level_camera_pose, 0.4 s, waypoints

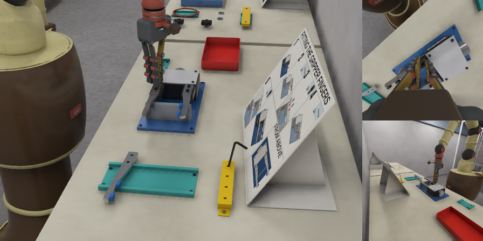R -79 597 1284, 0 100 0, 66 0 75, 14. Base. Camera 691, -1 50 86, 100 1 0
R480649571500600500566500575014 B500500500

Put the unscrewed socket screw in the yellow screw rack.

R481649571499600500599501513014
